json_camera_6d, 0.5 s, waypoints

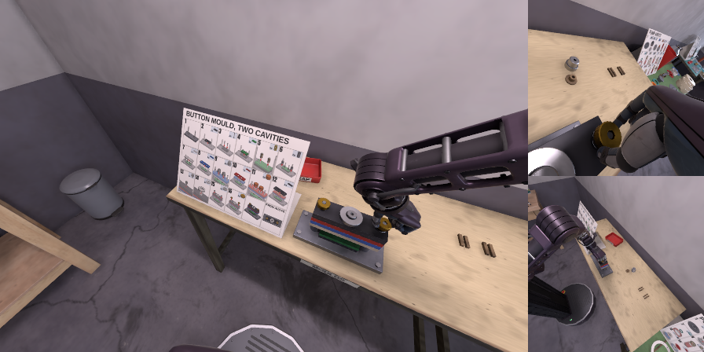R 285 113 456, 0 69 72, 100 0 -1, 15, tips 13 22 104, 12 60 105, 6 38 53, -8 35 48, -18 35 43. Base. Camera 562, 0 -69 -72
{"arm": {"position": [0.285, 0.113, 0.456], "rotation": [0.005, -0.722, 0.692, 1.000, 0.001, -0.006], "gripper": 0.015, "thumb": [0.013, 0.022, 0.104], "index": [0.012, 0.060, 0.105], "middle": [0.006, 0.038, 0.053], "ring": [-0.008, 0.035, 0.048], "little": [-0.018, 0.035, 0.043]}, "base": [0.000, 0.000, 0.000]}

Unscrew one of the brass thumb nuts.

{"arm": {"position": [0.284, 0.112, 0.456], "rotation": [-0.562, -0.596, 0.574, 0.827, -0.408, 0.387], "gripper": 0.000, "thumb": [0.014, 0.034, 0.101], "index": [0.015, 0.043, 0.101], "middle": [0.006, 0.038, 0.052], "ring": [-0.008, 0.035, 0.048], "little": [-0.018, 0.035, 0.043]}, "base": [0.000, 0.000, 0.000]}
